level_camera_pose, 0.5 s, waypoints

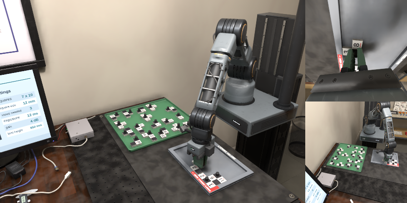R 153 628 731, 0 100 1, 73 0 69, 11. Base. Camera 1441, -2 45 89, 100 4 0
R538657433500600501573500569011 B500500500

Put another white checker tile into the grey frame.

R538657432500600501572500569026
